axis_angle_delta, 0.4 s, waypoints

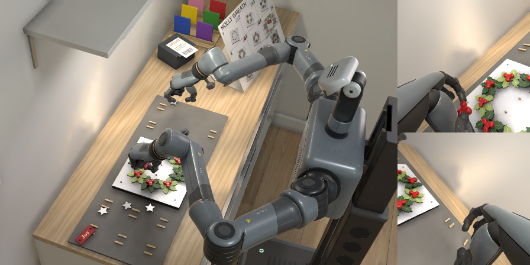R 575 -212 129, 0 0 -100, 98 20 0, 18, tips 17 22 108, 26 70 109, 6 44 75, -13 40 67. L 599 118 127, 0 0 -100, -98 20 0, 8, tips 17 -28 107, 25 -62 109, 6 -45 63, -14 -43 57. Base. Camera 241 1154 1486, 12 -67 -73, -96 -26 7

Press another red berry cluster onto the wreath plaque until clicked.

right position: 0.0 0.0 0.0; gripper: 1.9; thumb: 0.0 0.0 0.0; index: 0.0 -0.1 0.0; middle: 0.0 0.0 0.0; ring: 0.0 0.0 -0.1
left position: -5.7 -4.3 -3.8; rotation: 0.00 0.01 1.00 11.7; gripper: 0.0; thumb: 0.1 -0.4 -0.2; index: 0.0 0.7 -0.3; middle: 0.0 0.0 0.0; ring: 0.0 0.0 0.1
base: 0.0 0.0 0.0
